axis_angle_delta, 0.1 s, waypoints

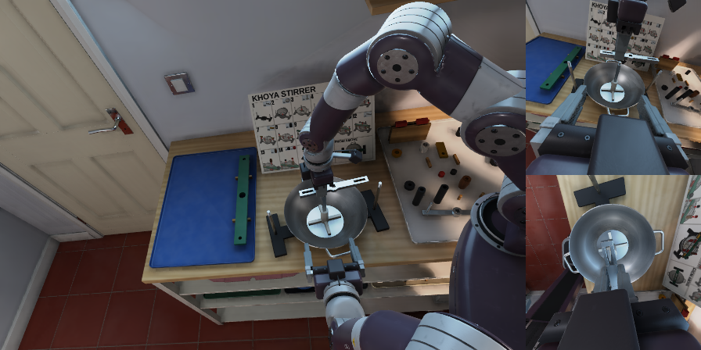R 432 -300 215, 0 -1 -100, 41 -91 1, 17. L 381 -130 228, 29 -87 -40, -95 -32 0, 94. Base. Camera 338 150 937, 30 -52 -80, -95 -27 -18

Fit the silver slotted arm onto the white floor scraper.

right position: 1.9 1.1 -0.4; rotation: 0.14 -0.04 0.99 2.1; gripper: 0.0
left position: -0.1 0.0 0.1; rotation: -0.37 -0.71 -0.59 0.1
base: 0.0 0.0 0.0
